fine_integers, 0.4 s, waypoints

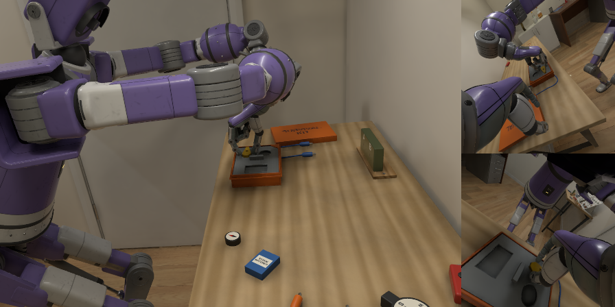R 486 -20 45, 0 0 -100, -96 27 0, 12, tips 15 29 124, 16 67 125, 6 45 63, -10 43 56. L 584 190 92, 0 0 -100, 15 99 0, 22, tips 16 -21 125, 15 -72 126, 7 -43 74, -10 -40 66. Base. Camera 307 -918 451, 14 90 -41, 97 -20 -11
48553,-1997,4548,18947,-25045,15,1199,1496,2895,12398,1558,6696,12488,642,4493,6287,-1003,4250,5582,58442,19021,9187,-2406,-31315,44,2155,1555,-2099,12469,1541,-7203,12570,656,-4306,7378,-977,-4020,6591,0,0,0

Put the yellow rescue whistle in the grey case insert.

48552,-1994,4546,18930,-25074,22,1652,1484,2539,12396,1457,7154,12483,642,4393,7387,-1003,4050,6582,58475,19023,9176,-2406,-31315,44,2164,1546,-2058,12458,1539,-7108,12568,651,-4329,7388,-976,-4020,6600,0,0,0
